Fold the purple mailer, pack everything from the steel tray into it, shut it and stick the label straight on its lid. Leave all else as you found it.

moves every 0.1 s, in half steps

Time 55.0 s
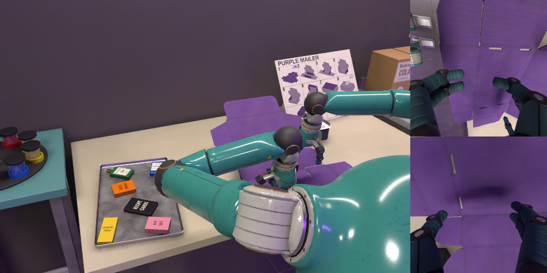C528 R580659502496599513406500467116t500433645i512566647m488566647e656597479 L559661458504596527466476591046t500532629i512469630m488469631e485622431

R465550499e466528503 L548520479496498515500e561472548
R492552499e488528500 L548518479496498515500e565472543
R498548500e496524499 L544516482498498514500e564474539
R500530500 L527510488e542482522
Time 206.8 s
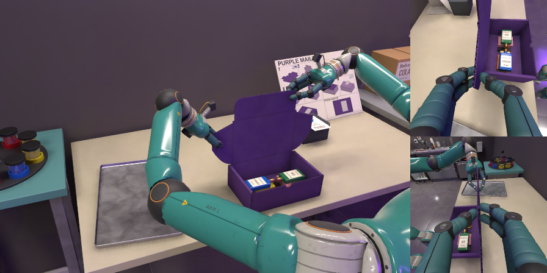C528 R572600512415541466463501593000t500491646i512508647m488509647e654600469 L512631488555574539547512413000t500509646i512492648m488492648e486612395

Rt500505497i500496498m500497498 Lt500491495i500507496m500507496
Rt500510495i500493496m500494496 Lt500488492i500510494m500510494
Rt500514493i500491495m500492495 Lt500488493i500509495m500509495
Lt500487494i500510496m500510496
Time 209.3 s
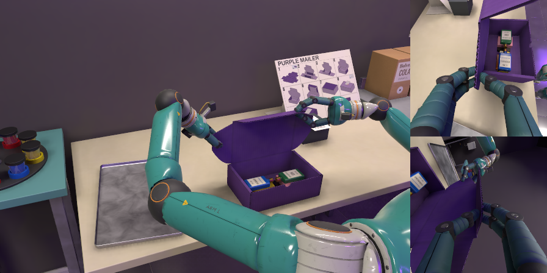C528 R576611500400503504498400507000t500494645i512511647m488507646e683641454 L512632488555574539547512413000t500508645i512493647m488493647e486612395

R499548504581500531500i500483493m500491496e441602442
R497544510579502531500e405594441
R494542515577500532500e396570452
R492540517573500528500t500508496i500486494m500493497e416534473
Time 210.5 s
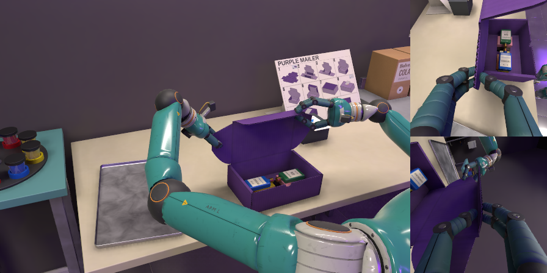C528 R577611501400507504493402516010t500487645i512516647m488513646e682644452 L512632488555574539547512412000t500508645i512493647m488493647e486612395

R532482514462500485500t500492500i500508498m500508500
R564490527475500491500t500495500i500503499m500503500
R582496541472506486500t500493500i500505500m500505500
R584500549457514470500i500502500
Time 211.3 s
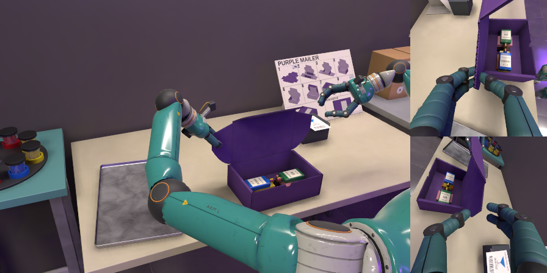C528 R601613518418557502470453583028t500476645i512523646m488522646e691615461 L512631488555574539547512413000t500508645i512493647m488493647e486612395

R470544518435528451500i500500501
R455550508452522462500
R454552500470512476500t500501500i500499500
R461544497t500506499i500496499m500497500
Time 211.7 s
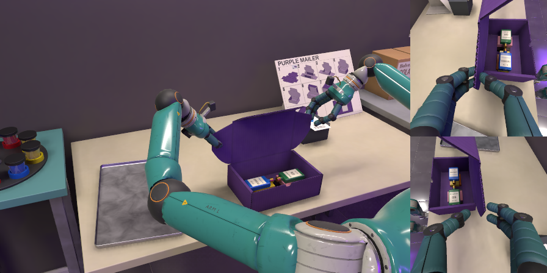C528 R593625519433574490474489596028t500477645i512522647m488522646e674607468 L512632488555574539547512412000t500508645i512493647m488493647e486612395

R471534496t500505500i500494500m500497501
R477522497t500504500m500497500
R488512498t500504500i500496500m500496500
R496506499t500504500i500495500m500495500
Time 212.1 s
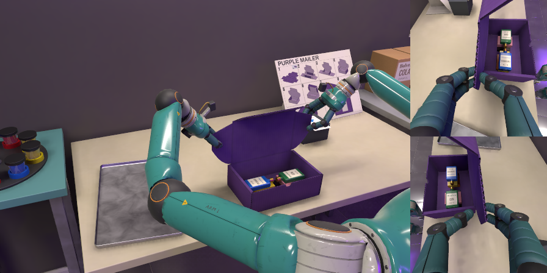C528 R589629518433574491474489596017t500483645i512517647m488518646e671610468 L512632488555574539547512412000t500508645i512493647m488493647e486612395

Rt500504500i500495500
Rt500504500i500495500m500496500
Rt500504500i500495500m500495500
Rt500504500i500494499m500495500
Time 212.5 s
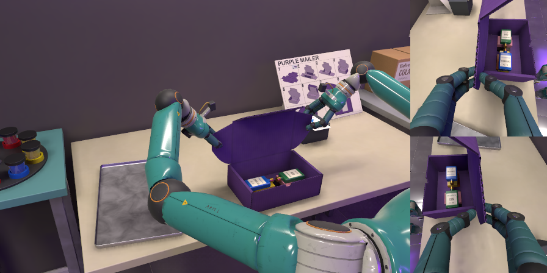C528 R589629518433574491474488596007t500488645i512512647m488513646e671610468 L512632488555574539547512412000t500508645i512493647m488493647e486612395

Rt500504500i500500499m500495500
Rt500504500m500495500
Rt500504500m500495500
Rt500504501m500500499
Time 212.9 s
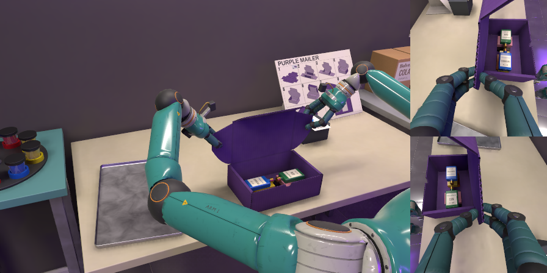C528 R589629518433574491474488596001t500492645i512512646m488509647e671610468 L512632488555574539547512412000t500508645i512493647m488493647e486612395

Rt500502499i500498500m500497499
Rt500506496i500494498m500493497
Rt500510494i500491497m500488495
hold
R500500500500502500500t500510495i500492497
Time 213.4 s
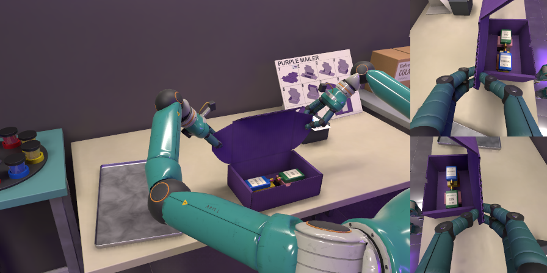C528 R589629518433574491474488596000t500493644i512509645m488508646e671610468 L512632488555574539547512412000t500508645i512493647m488493647e486612395

R499500494500516500500e527500494 L503500494500484500500
R499500482500540500500 L510500484498460500500
R500500470498554500500i500494498 L517500475498444498500
R499500466498558500500 L520502473500440498500
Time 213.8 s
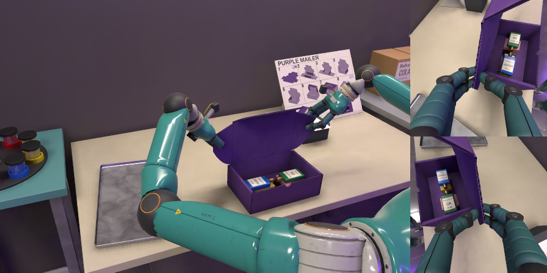C528 R589629516433574508499489599000t500494644i512508645m488509647e681611465 L513631485543574551567511427000t500508645i512493647m488492647e481614386

R494500469492558503500 L523502477497442494500
R487500467485556506500m500487495 L527500480494442487500
R483498466479554509500 L532500485491444479500
R481500466475552512500 L537502487490446475500
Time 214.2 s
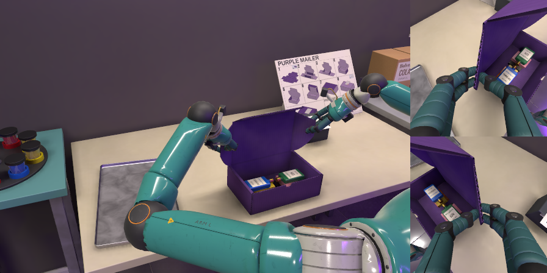C528 R588629509438574528540498592000t500494644i512509646m488509647e688611463 L518631480525574563592503461000t500507645i512493647m488492647e477614379

R477500469476552514500 L537502493492446473500
R474502473478552519500 L538504499496446470500
R472504476481552523500 L539504503502448469500
R472506476481550525500 L539508503506448469500e519538520
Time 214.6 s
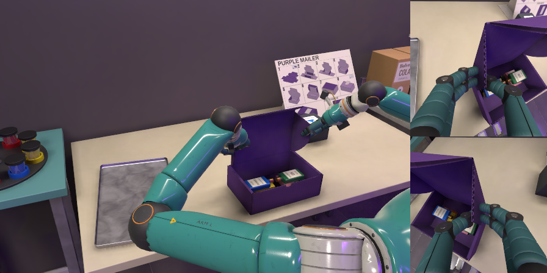C528 R583629503442571540570519569000t500493645i512508645m488508646e686614463 L525631479514571569598482499000t500508645i512493647m488492647e479616382

R476514473486544528500e488532498 L538516499510454470500e520548515
R483522468492538529500m500490496e496550488 L535524493514460472500
R493532467500522528500e507574475 L528534484519474479500
R502540467508506525500e525588460 L521544477522494487500
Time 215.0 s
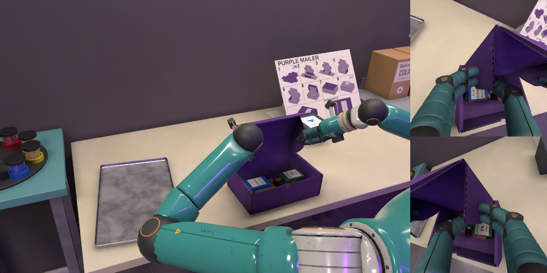C528 R580632497440561552579538548001t500491645i512508645m488509647e685624461 L532634477505561579590462523000t500510646i512493646m488492647e482627381

R510548470515494520500e537588450 L514552474524508497500i500507498
R513550474520486515500e542584442 L509556477525514505500
R516552482525478507500e546570439 L503558479522522513500
R517548490530472498500t500513494i500495499m500487495e551538446 L496556482519528522500
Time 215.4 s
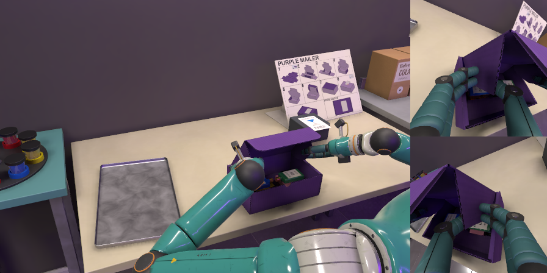C528 R584641491430546555571537560001t500491645i512509645m488510647e694640450 L534643470510545589593463508001t500510646i512492646m488491647e480636366

R513538494524476497500e544510466 L494546489511524521500
R506522499510488499500 L495530497
hold
hold
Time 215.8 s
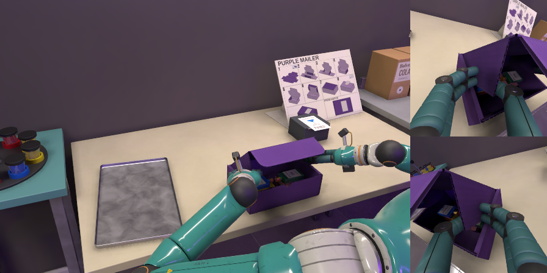C528 R586645490426541553566528570002t500491645i512510646m488511647e699642445 L534647468515541590596472497001t500510646i512492646m488491647e478637360

Lt500486493
L501510506t500493497i500504499m500506498
Lt500501500i500500501m500499500
Lt500502500i500498500m500498500
L499508506498502498500i500498500m500498500
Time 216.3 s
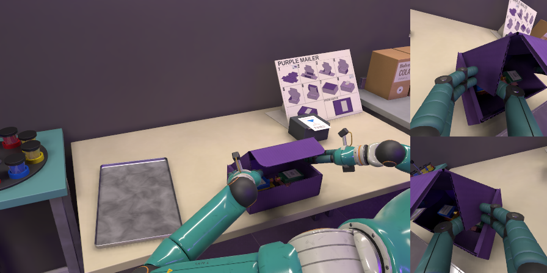C528 R586645490426541553566528570002t500491645i512510646m488511647e699642445 L534648468515541590596472497005t500512646i512490647m488489647e478637360

hold
hold
Lt500503500i500497500m500496500
Li500496500m500495500
Rm500486494
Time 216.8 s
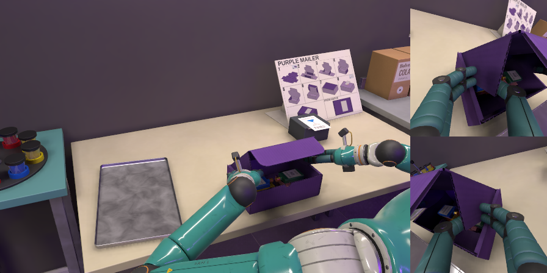C528 R586645490426541553566528570002t500491645i512510646m488511647e699642445 L534648469516541590596471496009t500514646i512488646m488489646e478636360

L498502502i500499500m500495501
L498502502t500502499i500498500m500492501
hold
L498502502
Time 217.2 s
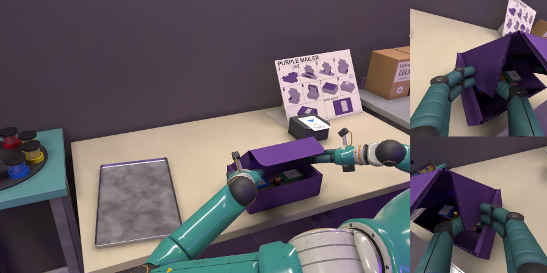C528 R586645490426541553566528570002t500491645i512510646m488511647e699642445 L534647469516541590596471496014t500516645i512485647m488486646e478636360

Lt500501500i500498500m500493502
Lt500502500i500498500m500492501
L498502502m500493502
L504502485500502500500t500504500i500496500m500490501
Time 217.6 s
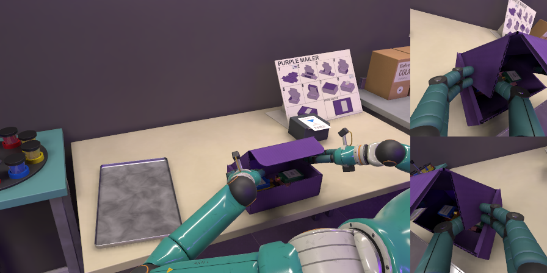C528 R586645490426541553566528570002t500491645i512509646m488511647e699642445 L534647469516541590596471496019t500518645i512483647m488482646e478636360

L510502456502506498500t500502500i500498500m500492502
L497500438490512497500t500504500i500496500m500491501
L475494437468520502500e448370459
L461478449453516496500t500504500i500496500m500497500e453332478
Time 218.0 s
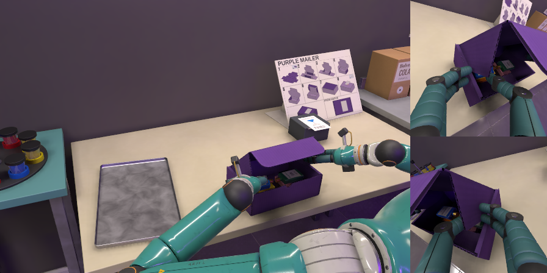C528 R585645490426541553565528570001t500491645i512509646m488510647e699642445 L533647457524550583595470490029t500522645i512479647m488473647e472624352

L457458464445498485500t500502500m500503499e473360496
L464446475442478474500t500503500i500497500m500503499e492410517
L480436489444458463500e502448540
L492430499448442457500t500503500i500497500m500499500
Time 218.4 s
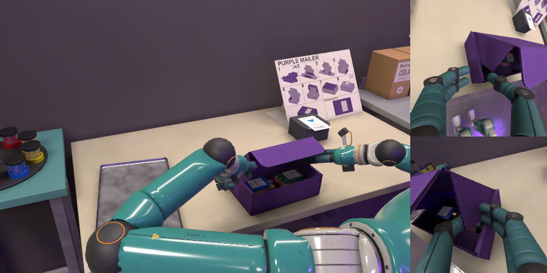C528 R585645490426541553565528570001t500491645i512509646m488510647e699642445 L526637451525574562587454519033t500525645i512476647m488475647e469602355

L496430501447436455500
L499430504448434457500t500503500i500496500m500497500
Ri500497499m500485494 L510436513450432459500
L530446524455430464500t500504500i500496500m500496500
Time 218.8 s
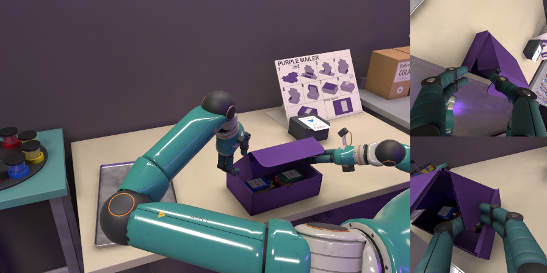C528 R585645490426541553565528570001t500491645i512509646m488510647e699642445 L526623452526587543547450573039t500528645i512472647m488472647e472598370

L558462540464430473500
L580478551471432482500t500504500i500497500m500497500
L589488556476436487500t500502500
L589494556478440489500t500503500i500497500m500497500
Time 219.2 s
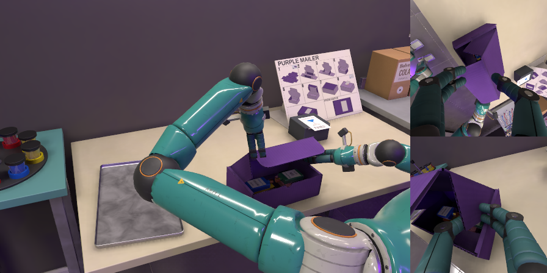C528 R585645490426541553565528570001t500491645i512509646m488510647e699642445 L541617462521592533497467594046t500532645i512469647m488469647e483593393

L586498555481444491500
L578508550483454492500
L557526534491472495500
Rt500508496i500498500m500490496 L535534517498488498500
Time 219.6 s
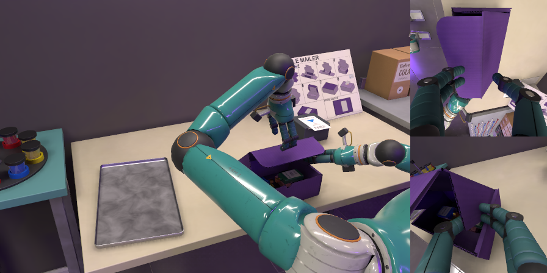C528 R585645490426541553565528570001t500491645i512509645m488510647e699642445 L558619472516595528465479591050t500534645i512467647m488467647e498591408

R498504502t500502499i500499500m500498499 L513524506
Rt500499500i500501500m500501500
R498502502t500498500i500503500m500502500 L500500500
Rt500498500i500503500m500503500
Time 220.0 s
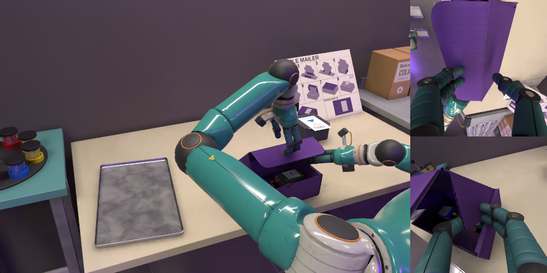C528 R585645490425541552565529570004t500489646i512510646m488512647e699642445 L559622473515595528463479591050t500534645i512467647m488467647e499592409

Rm500502500
hold
hold
Rt500496500i500503500m500503500
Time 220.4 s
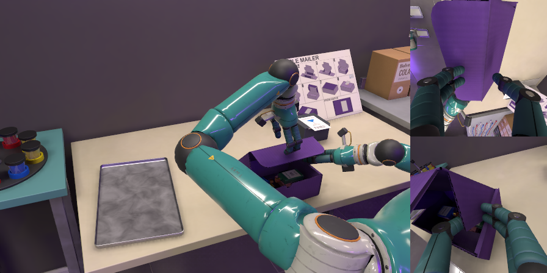C528 R585645490425541552565529570008t500488646i512512646m488514647e699642445 L559622473516595528463479591050t500534645i512467647m488467647e499592409

Ri500504501
R498500500i500504501m500502499
Ri500502501
Rt500497500i500502500m500502499
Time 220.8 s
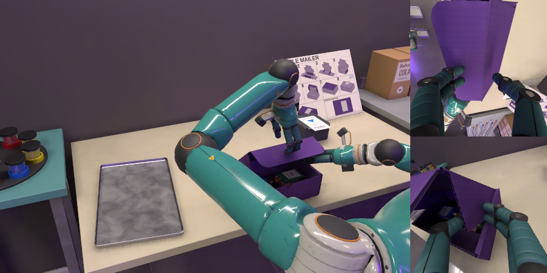C528 R585645490425541552565529570015t500484646i512516647m488517647e699642445 L559622473516595528463479591050t500534645i512467647m488467647e499592409

R500498500
Rm500501500
hold
R503500494500498500500t500497500i500503500m500502500
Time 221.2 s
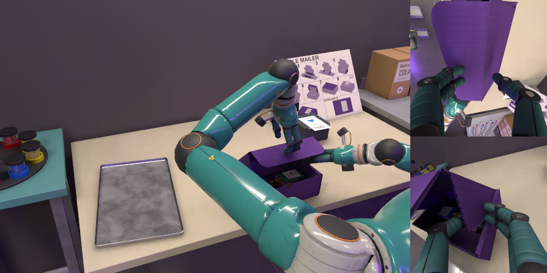C528 R585645490425541552565529570019t500482646i512517646m488518646e699642446 L559622473516595528463479591050t500534645i512467647m488467647e499592409

R518500469500494502500
R536498453496490499500t500496500i500504500m500503500
R556492464484484484500
R565486489474478471500t500497500i500503500m500503500
